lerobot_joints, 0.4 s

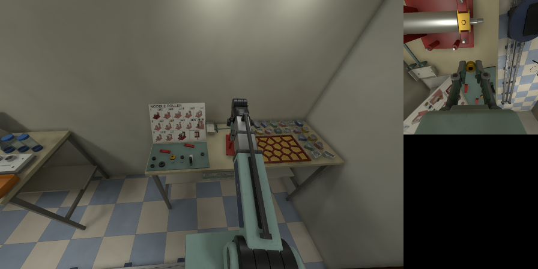R joints 7 102 74 72 0 -102 -87, 639 -70 184, 0 0 -100, -98 18 0, 20. Torso joints 605. Base. Camera 37 165 791, 72 -5 -69, -6 -100 0
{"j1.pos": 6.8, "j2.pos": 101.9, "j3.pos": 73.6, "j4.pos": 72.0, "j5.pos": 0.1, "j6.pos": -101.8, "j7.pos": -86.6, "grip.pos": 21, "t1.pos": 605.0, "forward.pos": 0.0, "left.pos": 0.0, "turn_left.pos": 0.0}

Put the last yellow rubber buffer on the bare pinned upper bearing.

{"j1.pos": 14.2, "j2.pos": 101.5, "j3.pos": 76.8, "j4.pos": 75.3, "j5.pos": -0.2, "j6.pos": -101.5, "j7.pos": -94.1, "grip.pos": 11, "t1.pos": 605.0, "forward.pos": 0.0, "left.pos": 0.0, "turn_left.pos": 0.0}
